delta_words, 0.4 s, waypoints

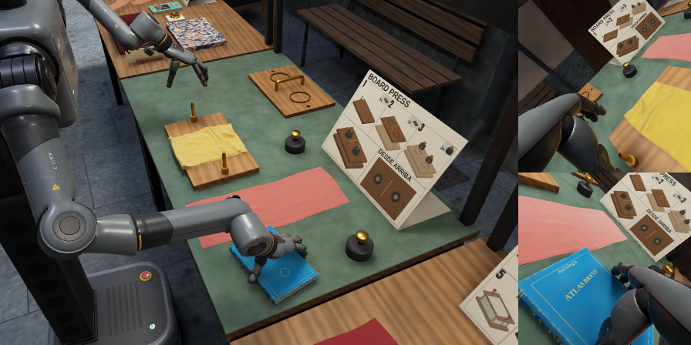R 30 887 677, -5 100 -5, 71 7 70, 96, tips 17 -29 113, 32 128 108, 6 124 112, -19 120 112. L -247 706 1299, 0 100 0, -99 0 -16, 96, tips 17 13 122, 29 -106 124, 6 -107 125, -18 -107 121. Base. Camera 899, 0 65 76, 100 1 0

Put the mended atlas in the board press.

R left 6 down 3 near 7 ccw 12t497503501i502496503m500500500r500500500 L near 1t500500500i500500500m500500500r500500500 B500500500
